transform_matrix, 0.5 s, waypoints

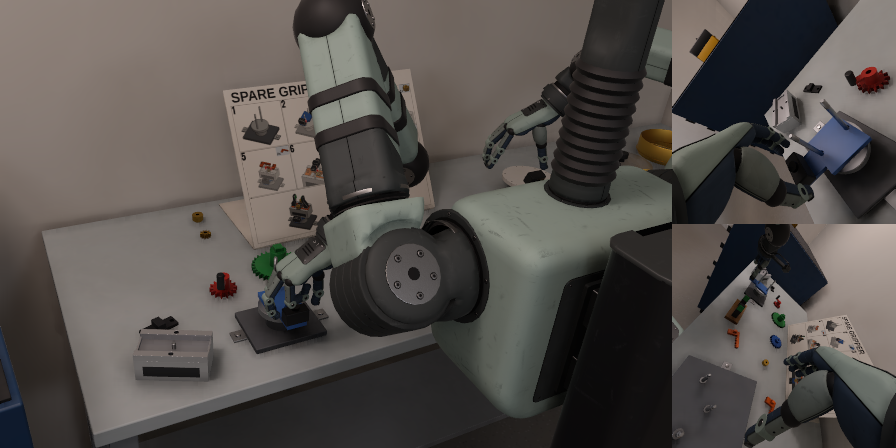R 432 -282 1018, 0 0 -100, 43 90 0, 81, tips 13 -10 103, 18 89 104, 3 90 105, -11 90 102. L 339 192 905, 3 1 -100, 1 -100 -1, 54, tips 13 -6 105, 20 -73 106, 5 -73 106, -8 -34 55. Base. Camera -393 536 1520, 76 -42 -51, -45 -89 6
right matrix: -0.904 0.428 0.002 0.432 0.428 0.904 -0.002 -0.282 -0.003 -0.001 -1.000 1.018; gripper: 0.081; thumb: 0.013 -0.010 0.103; index: 0.018 0.089 0.104; middle: 0.003 0.090 0.105; ring: -0.011 0.090 0.102
left matrix: 0.999 0.009 0.032 0.339 0.008 -1.000 0.009 0.192 0.032 -0.009 -0.999 0.905; gripper: 0.054; thumb: 0.013 -0.006 0.105; index: 0.020 -0.073 0.106; middle: 0.005 -0.073 0.106; ring: -0.008 -0.034 0.055
base: 0.000 0.000 0.000

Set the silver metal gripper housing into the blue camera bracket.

right matrix: -0.904 0.428 0.003 0.431 0.428 0.904 -0.003 -0.281 -0.004 -0.001 -1.000 1.018
left matrix: 0.928 -0.372 0.032 0.371 -0.372 -0.928 0.009 0.213 0.026 -0.020 -0.999 0.973; gripper: 0.076; thumb: 0.013 0.005 0.105; index: 0.020 -0.083 0.106; middle: 0.005 -0.084 0.106
